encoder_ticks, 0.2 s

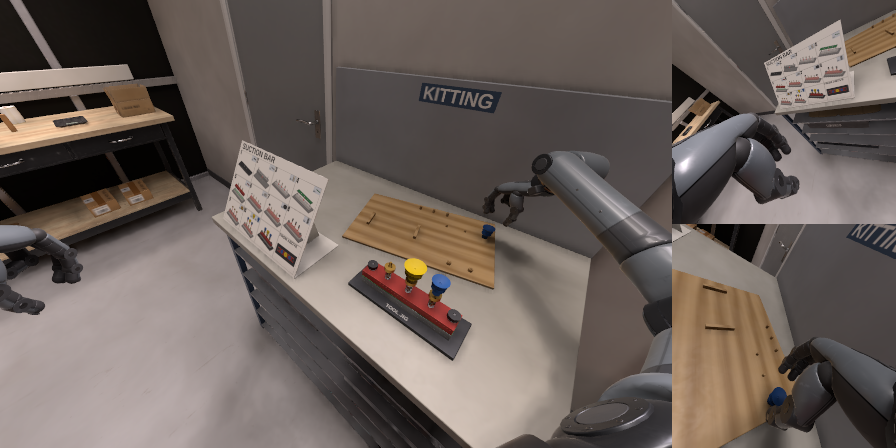R joints 14 77 1 71 83 -64 -14, 549 -658 983, 0 1 -100, 100 -3 0, 50, tips 17 14 124, 27 80 125, 6 80 125, -13 40 67. L joints 75 126 -59 142 105 -51 25, 450 300 1129, 0 0 -100, -96 29 0, 32, tips 17 -22 124, 26 -71 124, 6 -71 124, -13 -40 67. Torso joints 645. Base. Head -17 38. Camera 132 -25 1412, 75 -23 -62, -29 -96 0
2211,2925,2062,2856,2990,1315,1885,50,17,14,124,27,80,125,6,80,125,-13,40,67,2900,3482,1372,3667,3247,1467,2327,32,17,-22,124,26,-71,124,6,-71,124,-13,-40,67,645,0,0,2048,1856,2486

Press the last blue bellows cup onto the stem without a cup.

2289,2886,1988,2765,2909,1364,1947,50,17,14,124,26,80,125,6,80,125,-13,40,66,2900,3482,1372,3667,3248,1467,2327,32,17,-22,124,26,-71,124,6,-71,124,-13,-40,66,645,0,0,2048,1855,2486
